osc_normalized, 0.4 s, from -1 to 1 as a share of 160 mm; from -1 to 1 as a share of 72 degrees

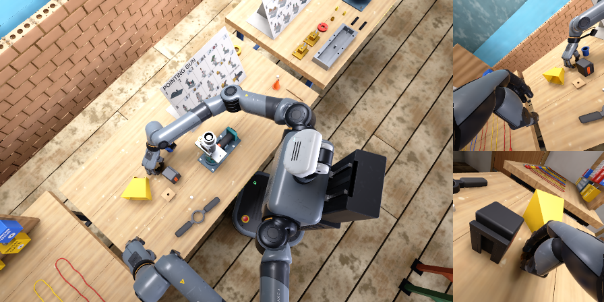R 620 49 23, -17 6 -98, 32 95 0, 15, tips 16 31 123, 25 62 125, 6 63 124, -13 41 58. L 471 368 333, 0 0 -100, -94 34 0, 32, tips 17 -23 124, 26 -71 125, 6 -71 124, -13 -40 66. Base. Camera 229 252 1302, 8 -28 -96, -96 -28 0

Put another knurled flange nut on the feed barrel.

[-0.001, -0.004, 0.076, -0.009, 0.005, 0.001, 0.99, 0.000, 0.000, 0.000, 0.000, 0.000, 0.000, 0.000, 0.000, 0.000, 0.000, 0.006, -0.010, 0.000, 0.000, 0.000, 0.000, 0.000, 0.000, 0.34, 0.000, 0.000, 0.000, 0.000, 0.000, 0.000, 0.000, 0.000, 0.000, 0.000, 0.000, 0.000, 0.000, 0.000, 0.000]
